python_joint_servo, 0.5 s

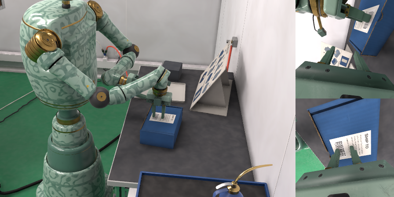R joints 52 1 -48 71 84 -131 1, 499 -34 939, 0 0 -100, 100 5 0, 32. L joints 43 25 -95 118 1 -121 45, 421 69 995, 98 5 -21, -21 -3 -98, 60. Torso joints 414. Base. Camera 864 -1487 1912, -24 83 -51, 96 29 3
right.servo_j([0.905, 0.023, -0.838, 1.242, 1.460, -2.294, 0.019])
right.gripper.move(0.032)
left.servo_j([0.747, 0.437, -1.654, 2.062, 0.014, -2.114, 0.779])
left.gripper.move(0.060)
torso.move(0.414)
base.move(0.000, 0.000, 0.000)

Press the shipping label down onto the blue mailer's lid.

right.servo_j([0.938, 0.048, -0.834, 1.312, 1.599, -2.425, 0.135])
right.gripper.move(0.050)
left.servo_j([0.778, 0.667, -1.683, 2.215, -0.036, -2.037, 0.795])
